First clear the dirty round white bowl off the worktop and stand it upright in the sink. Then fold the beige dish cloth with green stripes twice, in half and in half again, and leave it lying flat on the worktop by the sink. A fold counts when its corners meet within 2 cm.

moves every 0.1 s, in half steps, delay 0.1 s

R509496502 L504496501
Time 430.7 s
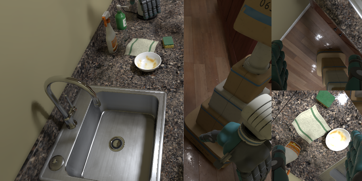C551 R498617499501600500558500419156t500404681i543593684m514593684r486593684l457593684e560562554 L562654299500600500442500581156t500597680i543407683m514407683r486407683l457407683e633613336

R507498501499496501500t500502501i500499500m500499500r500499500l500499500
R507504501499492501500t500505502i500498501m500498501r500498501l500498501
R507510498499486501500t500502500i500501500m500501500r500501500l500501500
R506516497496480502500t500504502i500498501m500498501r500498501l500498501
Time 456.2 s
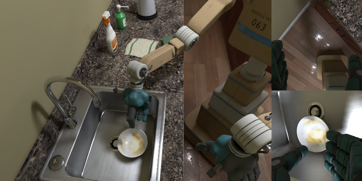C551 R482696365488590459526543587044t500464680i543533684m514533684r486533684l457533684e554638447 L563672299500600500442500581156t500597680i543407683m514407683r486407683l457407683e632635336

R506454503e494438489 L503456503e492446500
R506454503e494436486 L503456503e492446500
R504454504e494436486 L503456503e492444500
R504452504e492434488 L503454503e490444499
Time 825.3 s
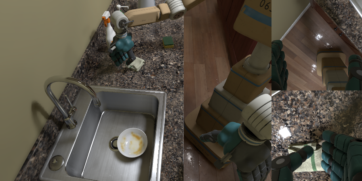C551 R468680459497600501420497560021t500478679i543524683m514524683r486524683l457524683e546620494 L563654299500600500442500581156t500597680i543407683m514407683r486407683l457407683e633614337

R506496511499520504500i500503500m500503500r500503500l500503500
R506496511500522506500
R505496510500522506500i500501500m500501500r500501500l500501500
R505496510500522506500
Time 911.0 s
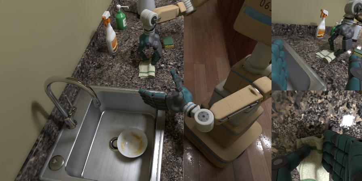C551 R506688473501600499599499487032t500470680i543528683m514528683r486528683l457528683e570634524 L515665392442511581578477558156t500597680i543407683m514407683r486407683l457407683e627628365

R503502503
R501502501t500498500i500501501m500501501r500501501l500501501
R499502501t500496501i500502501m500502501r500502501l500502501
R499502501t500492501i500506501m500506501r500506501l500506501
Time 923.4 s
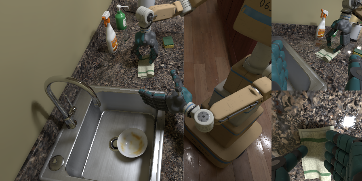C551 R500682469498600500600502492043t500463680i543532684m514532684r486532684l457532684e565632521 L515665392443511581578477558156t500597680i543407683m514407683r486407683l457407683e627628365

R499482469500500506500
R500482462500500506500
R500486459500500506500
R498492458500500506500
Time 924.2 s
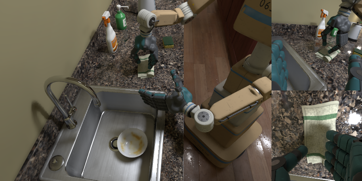C551 R498679454492600500599508492044t500463680i543533684m514533684r486533684l457533684e564636507 L515665392442511581578477558156t500597680i543407683m514407683r486407683l457407683e627629366

R500498470
R501500479
R501498487
hold
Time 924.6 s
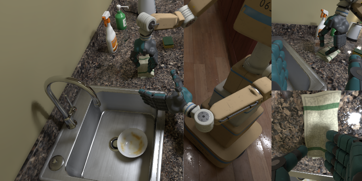C551 R497680448492600500599508492044t500463680i543533684m514533684r486533684l457533684e563638500 L515665392442511581578477558156t500597680i543407683m514407683r486407683l457407683e627629366

R503496500
hold
hold
R506500500500500503500
R507504498502498504500
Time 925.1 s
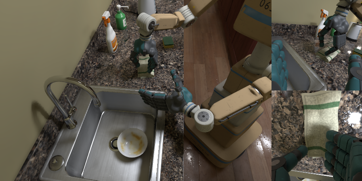C551 R497680448491600500599509492044t500463680i543533684m514533684r486533684l457533684e563638499 L515665392442511581578477558156t500597680i543407683m514407683r486407683l457407683e627629366

R507504498
R507502498499496501500
R508502497499494501500
R510504498
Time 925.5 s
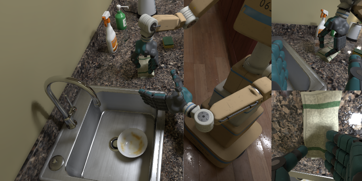C551 R498682448489599500599511496044t500463680i543533684m514533684r486533684l457533684e566639499 L515665392443511581578477558156t500597680i543407683m514407683r486407683l457407683e627629366

R510502498500496500500
R510502498500494500500
R510502498501494501500
R510502498501494501500
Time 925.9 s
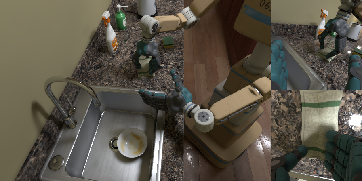C551 R499683447489599500599511499044t500463680i543533684m514533684r486533684l457533684e567640499 L515665392443511581578477558156t500597680i543407683m514407683r486407683l457407683e627629366

R511500497500494500500
R511498497
R507498498499498501500
hold
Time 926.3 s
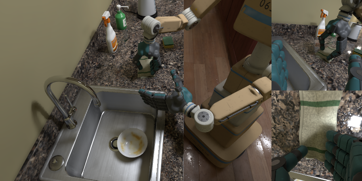C551 R501684447489599499599511502044t500463680i543533684m514533684r486533684l457533684e569642499 L515665392443511581578477558156t500597680i543407683m514407683r486407683l457407683e627629366

hold
hold
R508496500500498500500
R511496500500494500500
R511498500500494500500
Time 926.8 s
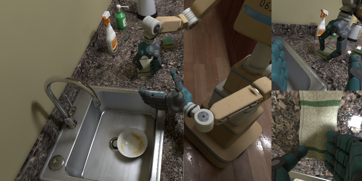C551 R501684447489599499599511504044t500463680i543533684m514533684r486533684l457533684e569642500 L515665392443511581578477558156t500597680i543407683m514407683r486407683l457407683e627629366

R511498500500494500500
R511498500500494500500
R510496498500494500500
R508496500500494500500
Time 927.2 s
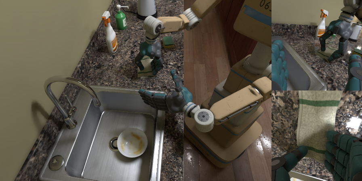C551 R503684447489599499599511508044t500463680i543533684m514533684r486533684l457533684e570643500 L515665392443511581578477558156t500597680i543407683m514407683r486407683l457407683e627629366

R508498500
R507498501500498500500
R506496500
hold
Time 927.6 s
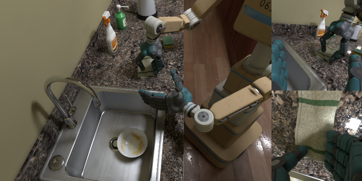C551 R504684447489599498599511511044t500463680i543533684m514533684r486533684l457533684e571643500 L515665392443511581578477558156t500597680i543407683m514407683r486407683l457407683e627629366

hold
R503488500501500499500i500501500m500501500r500501500l500501500
R501482501501500496500t500498500i500503500m500503500r500503500l500503500
R496484496501500493500
R491492489502500489500
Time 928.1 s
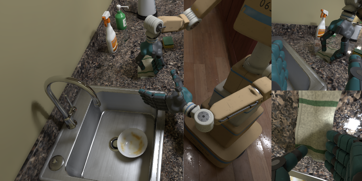C551 R504682447491600499599509511046t500463680i543535684m514535684r486535684l457535684e568641500 L515665392442511581578477558156t500597680i543407683m514407683r486407683l457407683e627629366

R485496484502502486500t500497500i500502500m500502500r500502500l500502500
R482496478501502484500t500497500
R479494478501500487500t500496500i500503500m500503500r500503500l500503500
R479494478501500487500
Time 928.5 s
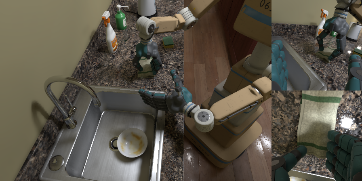C551 R500682443502600500599498510050t500461680i543537684m514537684r486537684l457537684e561636492 L515665392442511581578477558156t500597680i543407683m514407683r486407683l457407683e627629366

R481496480501502487500t500496501i500504500m500504500r500504500l500504500
R481498480501502487500t500498501i500502500m500502500r500502500l500502500
R481502485502500489500t500493500i500506500m500506500r500506500l500506500
R481506494502500489500t500498500i500502500m500502500r500502500l500502500
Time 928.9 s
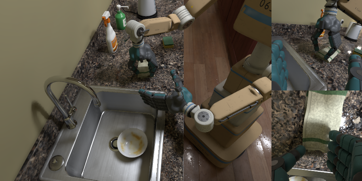C551 R496682439512599501599488510056t500458681i543540684m514540684r486540684l457540684e555631486 L515665392442511581578477558156t500597680i543407683m514407683r486407683l457407683e627629366

R487510499501500487500t500494500i500506500m500506500r500506500l500506500
R496508502500500489500
R501504501500500494500
hold
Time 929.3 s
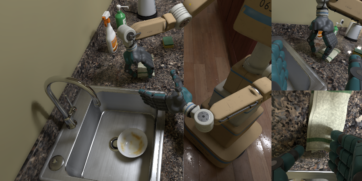C551 R492685438522597502597478510066t500453681i543545684m514545684r486545684l457545684e550625480 L515665392442511581578477558156t500597680i543407683m514407683r486407683l457407683e627629366

hold
hold
hold
R508496500
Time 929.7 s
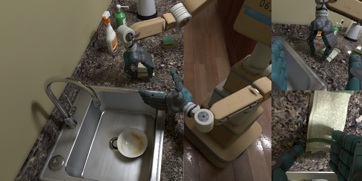C551 R492686438523597502597477510069t500452681i543546684m514546684r486546684l457546684e550625479 L515665392442511581578477558156t500597680i543407683m514407683r486407683l457407683e627629366

R513498501
R514498499501500499500
R513498501
R513496501
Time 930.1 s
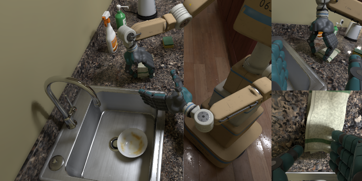C551 R494686438523597502597477510069t500451681i543546684m514546684r486546684l457546684e551626480 L515665392443511581578477558156t500597680i543407683m514407683r486407683l457407683e627629366

R514496502
R514496502
R513496501t500499500
R514496499
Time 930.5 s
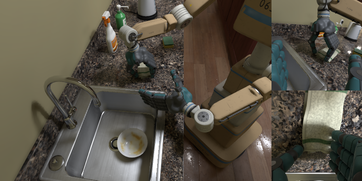C551 R496686439523597502597477510069t500451681i543546684m514546684r486546684l457546684e552627481 L515665392443511581578477558156t500597680i543407683m514407683r486407683l457407683e627629366

R514496499
R511496500
R510496501
R510496501499500501500t500499500
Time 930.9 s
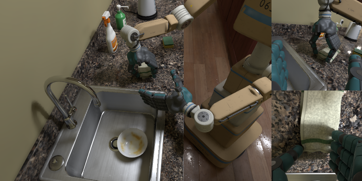C551 R498686438523597502597477510070t500451681i543546684m514546684r486546684l457546684e553629482 L515665392443511581578477558156t500597680i543407683m514407683r486407683l457407683e627629366

R510498501t500499499
hold
hold
hold
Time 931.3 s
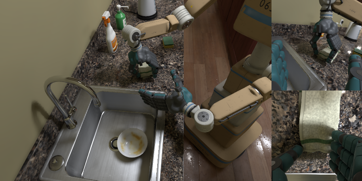C551 R499686439522597502597478510070t500450680i543546684m514546684r486546684l457546684e554630483 L515665392443511581578477558156t500597680i543407683m514407683r486407683l457407683e627629366

R497494497
R490492493501502501500t500503501i500498500m500498500r500498500l500498500
R488492492500506503500t500501501i500499500m500499500r500499500l500499500
R494492489499508501500
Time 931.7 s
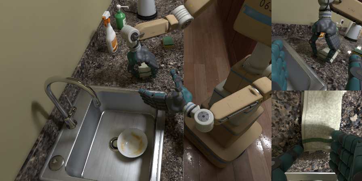C551 R497686438522598502597478509069t500451680i543546684m514546684r486546684l457546684e553629481 L515665392442511581578477558156t500597680i543407683m514407683r486407683l457407683e627629366

R498492487499510501500t500504500i500496500m500496500r500496500l500496500
R499492483501510501500t500501500i500499500m500499500r500499500l500499500
R502494480501510501500t500502500i500498500m500498500r500498500l500498500
R503492476499512501500t500505500i500494500m500494500r500494500l500494500
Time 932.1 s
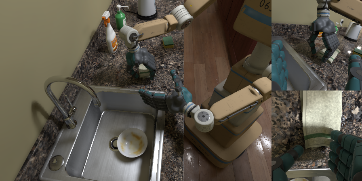C551 R495685434522598500598478501065t500452681i543544684m514544684r486544684l457544684e552627479 L515665392442511581578477558156t500597680i543407683m514407683r486407683l457407683e627629366

R503494479499512501500
R504496481500514500500t500505500i500494500m500494500r500494500l500494500 L509492502
R506496484500516500500t500505500i500495500m500495500r500495500l500495500
R508494483500516500500t500505500i500494500m500494500r500494500l500494500
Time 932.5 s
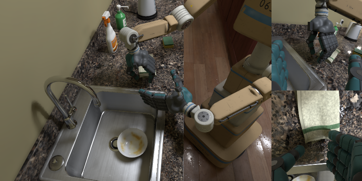C551 R495685430521598498597478491056t500456681i543538684m514538684r486538684l457538684e552627477 L515665392442511581578477558156t500597680i543407683m514407683r486407683l457407683e627629366

R508494483500516500500t500505500
R508494483499516499500t500506500i500494500m500494500r500494500l500494500
R511496485499516499500t500506500
R511496488500514500500t500506500
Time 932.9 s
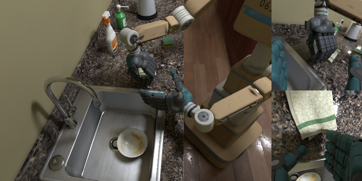C551 R496685426522598495595478480044t500461681i543531684m514531684r486531684l457531684e552627475 L515665392442511581578477558156t500597680i543407683m514407683r486407683l457407683e628629366

R508496494500510500500t500502499
R506496497t500501499
Rt500503500
hold
hold
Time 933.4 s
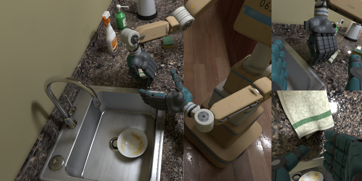C551 R497685425522597494594478474038t500466680i543530684m514530684r486530684l457530684e553627475 L515665392442511581578477558156t500597680i543407683m514407683r486407683l457407683e628629366

R510494504500492500500t500504500i500497500m500497500r500497500l500497500
R516492509500484500500t500501500i500498500m500498500r500498500l500498500
R519492512500480500500t500502500i500497500m500497500r500497500l500497500
R516492512500480497500t500505500i500494500m500494500r500494500l500494500
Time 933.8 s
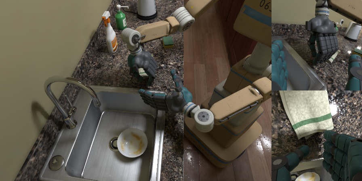C551 R499684426522597495596478481034t500468680i543528684m514528684r486528684l457528684e553628476 L515665392443511581578477558156t500597680i543407683m514407683r486407683l457407683e628629366

R512494511500480497500
R508492512500482500500t500505500i500495500m500495500r500495500l500495500
R508494512500482500500t500505500
R506496511501482499500t500501500
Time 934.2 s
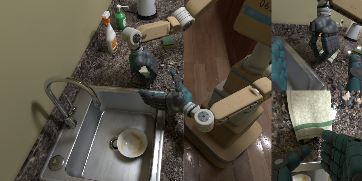C551 R500684429523597498597477496024t500473680i543522684m514522684r486522684l457522684e554629477 L515665392443511581578477558156t500597680i543407683m514407683r486407683l457407683e627629366

R505496513501480499500t500501500i500499500m500499500r500499500l500499500
R502496513500480500500t500505500i500497500m500497500r500497500l500497500
R498498514500482500500t500501500i500499500m500499500r500499500l500499500
R496498513501484499500t500502500i500498500m500498500r500498500l500498500
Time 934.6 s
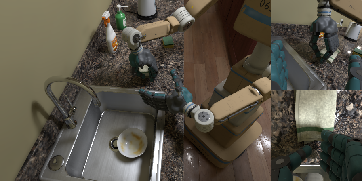C551 R500684432524597502597476510019t500475680i543520684m514520684r486520684l457520684e554629477 L515665392442511581578477558156t500597680i543407683m514407683r486407683l457407683e628629366

R498496509500490500500
R502496504500496500500
hold
Rt500501500
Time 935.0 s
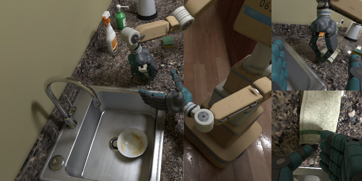C551 R500684433525597504595475516017t500476680i543519684m514519684r486519684l457519684e553628477 L515665392442511581578477558156t500597680i543407683m514407683r486407683l457407683e628629366

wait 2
R506498500499500501500t500502500
R506500500499500504500
R506504503500500506500
R504504504500500506500
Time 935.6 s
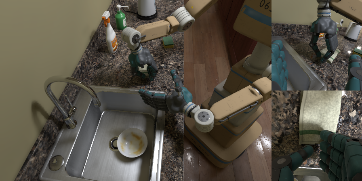C551 R500685433522597504596477516015t500478680i543519684m514519684r486519684l457519684e554629478 L515665392443511581578477558156t500597680i543407683m514407683r486407683l457407683e628629366

R504504504499500504500
R503502503
R503502503500500503500
hold
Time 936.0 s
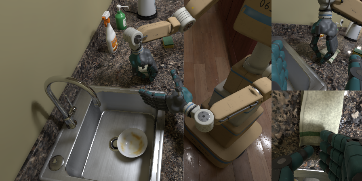C551 R500686434520598503596479516014t500478680i543519684m514519684r486519684l457519684e555630479 L515665392443511581578477558156t500597680i543407683m514407683r486407683l457407683e628629366

R504502501
R504502501
R504502501
R503502500
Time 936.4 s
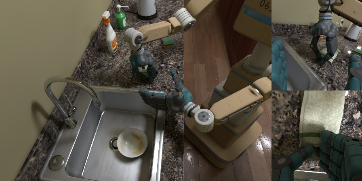C551 R500687434520598503597480516014t500479680i543519684m514519684r486519684l457519684e556631479 L515665392442511581578477558156t500597680i543407683m514407683r486407683l457407683e627629366

R503504500
R504506501
R506506500
R503496500500500500500
R506496500t500497502
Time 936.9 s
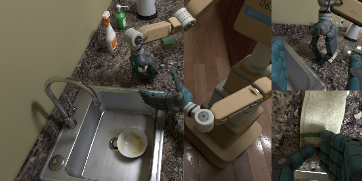C551 R499688434519598503597481516012t500481679i543519684m514519684r486519684l457519684e555631479 L516665392442511581578477558156t500597680i543407683m514407683r486407683l457407683e627629366

hold
hold
Rt500497502
R504498501t500497501
hold
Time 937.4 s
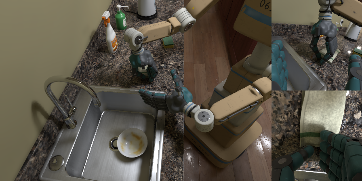C551 R499687434519598503597481516014t500479681i543519684m514519684r486519684l457519684e556631479 L515665392442511581578477558156t500597680i543407683m514407683r486407683l457407683e627629366

R506500500499500501500t500497501
R507502501499500504500
R507504501499500507500
R507506501499500507500
R507506501499500504500t500496501
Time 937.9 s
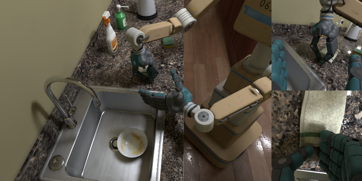C551 R500688434516599503597484517014t500479681i543519684m514519684r486519684l457519684e557633480 L515665392443511581578477558156t500597680i543407683m514407683r486407683l457407683e627629366

hold
R504504501500500500500
Rt500496501
hold
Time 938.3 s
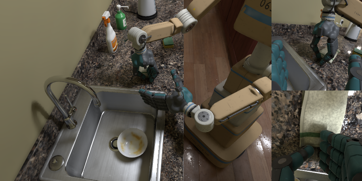C551 R500688434513599502598487517013t500479680i543518684m514518684r486518684l457518684e558634481 L515665392443511581578477558156t500597680i543407683m514407683r486407683l457407683e627629366

hold
R504506501499502504500i500500499m500500499
R506506503498502509500t500495501
R506506503499500507500
R504506501500500506500t500492501i500503499m500503499r500503500l500503500
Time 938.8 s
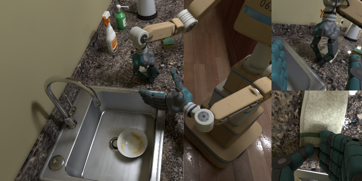C551 R500688434509600501598491516013t500479680i543518683m514518683r486518684l457518684e560636483 L516665392443511581578477558156t500597680i543407683m514407683r486407683l457407683e627629366

R507506501t500492501i500504500
R510506501500500503500t500491501i500504500m500504500r500503500l500503500
R511506502t500489501i500507500m500507500r500505500l500505500
R513506504499500501500t500489502r500504501l500504501
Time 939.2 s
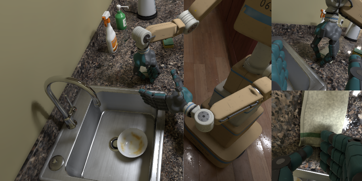C551 R500688434506600501598494517018t500476680i543520683m514520683r486520683l457520683e562637483 L515665392443511581578477558156t500597680i543407683m514407683r486407683l457407683e627629366

Rt500490502i500507501m500507501
Ri500506501m500506501
Rt500495501i500504501m500504501
Rt500499500i500502500m500502500
Rt500500501
Ri500501500m500501500
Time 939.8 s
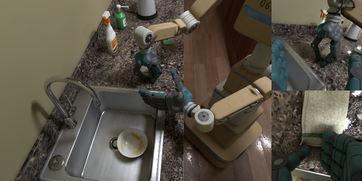C551 R501688434505600501598495517026t500472680i543524683m514524683r486524683l457524683e563638484 L515665392442511581578477558156t500597680i543407683m514407683r486407683l457407683e627629366

Rt500500501r500501500l500501500
R509506502t500499500i500502500m500502500r500502500l500502500
R511506502500500497500t500497500i500503500m500503500r500503500l500503500
R514506502t500494501i500506501m500506501r500506501l500506501
R516506504t500494501i500507501m500507501r500506501l500506501
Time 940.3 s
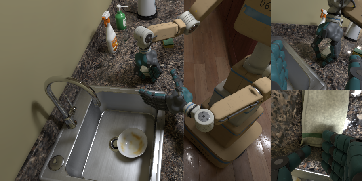C551 R502688434505600501598495517027t500472680i543524683m514524683r486524683l457524683e563638484 L515665392442511581578477558156t500597680i543407683m514407683r486407683l457407683e627629366

Rt500493501i500507501m500507501 L507494501
Rt500494501i500506501m500506501
Rt500494501i500505501m500505501
Rt500494501i500505501m500505501
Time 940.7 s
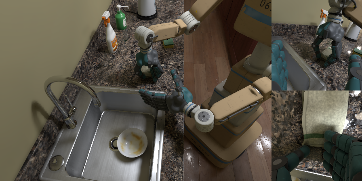C551 R503688435505600501598495517035t500469680i543529683m514529683r486529683l457529683e564639484 L516665392443511581578477558156t500597680i543407683m514407683r486407683l457407683e627629366

Rt500494501
Rt500494501
Rt500493501i500505501m500505501
R507506501t500490501i500508500m500508500r500504500l500504500
R509506502500500500500t500489501i500509500m500509500
R510506504t500489501
hold
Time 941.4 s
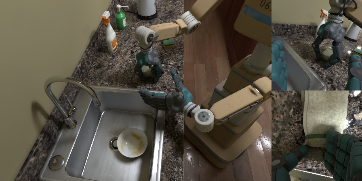C551 R504688435504600501598495517043t500465680i543534683m514534683r486534683l457534683e564639485 L515665392443511581578477558156t500597680i543407683m514407683r486407683l457407683e627628366

R506504500499502501500
R506500500499502507500t500499500i500502500m500502500
R507496501498500511500t500501500i500501500m500501500
R507494501496500513500i500500501m500500501
